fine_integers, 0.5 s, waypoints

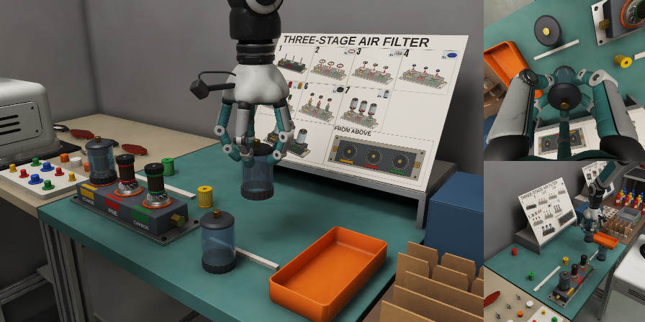R 451 -200 165, 0 0 -100, 97 26 0, 48, tips 0 -31 146, 30 -10 146, 19 26 147, -19 26 146, -30 -10 146. Base. Camera -79 -615 391, 72 61 -33, 64 -77 -3
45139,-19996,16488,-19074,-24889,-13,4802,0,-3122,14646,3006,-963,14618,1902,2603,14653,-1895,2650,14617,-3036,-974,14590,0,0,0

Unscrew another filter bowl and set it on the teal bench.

46090,-23683,8470,-27183,-15778,7,3324,0,-1472,13948,816,-272,13573,567,608,13635,-553,800,13640,-939,-114,13592,17,-5,5
